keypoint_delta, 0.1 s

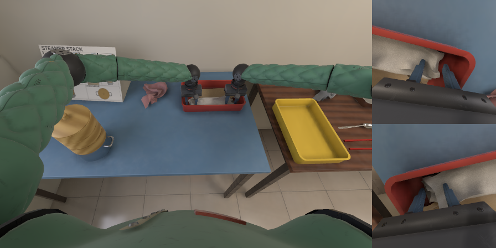R 265 732 660, -3 100 0, -100 -3 -4, 44. L 30 730 652, 3 100 0, -100 3 -4, 44. Base. Head 0 55. Camera 753, 0 82 57, 100 0 0

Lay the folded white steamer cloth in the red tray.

R503501500 L497501500499499500499499500
